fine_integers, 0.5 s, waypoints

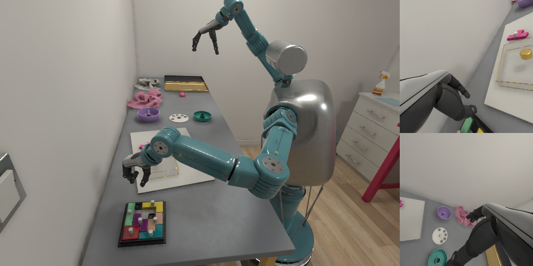R 543 16 407, 0 0 -100, 100 0 0, 96, tips 15 -12 123, 21 106 124, 4 106 125. L 506 606 73, 3 1 -100, -99 -13 -3, 11, tips 15 -29 124, 15 -66 126, 6 -44 74. Camera 127 1035 584, 32 -81 -50, -91 -41 7
54260,1596,40723,22214,22205,-15,9600,1504,-1192,12311,2121,10563,12425,405,10616,12531,50626,60557,7289,-23342,20572,-262,1094,1523,-2878,12428,1511,-6573,12589,592,-4371,7351

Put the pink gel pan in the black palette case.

54273,1583,40721,22217,22210,-10,9600,1501,-1189,12311,2123,10560,12426,403,10614,12531,58133,47508,7145,-15193,27408,-123,1093,1533,-2891,12429,1506,-6601,12503,574,-4392,7368
